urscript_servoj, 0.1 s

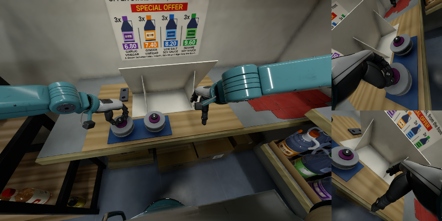R joints 111 55 -108 138 54 -77 90, 417 -191 173, 0 0 -100, 100 -1 0, 96, tips 15 -12 123, 24 105 125, 6 106 125. L joints 107 47 -119 113 72 -34 28, 471 133 106, -1 0 -100, -67 75 0, 24, tips 16 -27 124, 24 -66 125, 6 -67 125. Torso joints 354. Base. Camera 130 -13 527, 65 -11 -75, -16 -99 0
servoj([1.9363, 0.9622, -1.8936, 2.4137, 0.9432, -1.3442, 1.5692]) # right
rq_move(0) # right
set_thumb([0.015, -0.012, 0.123]) # right
set_index([0.024, 0.105, 0.125]) # right
set_middle([0.006, 0.106, 0.125]) # right
servoj([1.8632, 0.8116, -2.0718, 1.9729, 1.2577, -0.5910, 0.4886]) # left
rq_move(192) # left
set_thumb([0.016, -0.027, 0.124]) # left
set_index([0.024, -0.066, 0.125]) # left
set_middle([0.006, -0.067, 0.125]) # left
set_torso([0.354])
set_base([0.000, 0.000, 0.0000])

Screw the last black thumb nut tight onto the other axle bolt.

servoj([1.9500, 0.9631, -1.8851, 2.4163, 0.9613, -1.3506, 1.5644]) # right
set_thumb([0.015, -0.012, 0.124]) # right
set_index([0.024, 0.105, 0.124]) # right
servoj([1.8355, 0.8134, -2.0191, 1.8672, 1.6811, -0.5895, -0.1368]) # left
rq_move(231) # left
set_thumb([0.015, -0.042, 0.120]) # left
set_index([0.023, -0.059, 0.123]) # left
set_middle([0.006, -0.058, 0.122]) # left
set_torso([0.349])
set_base([0.000, 0.000, 0.0001])
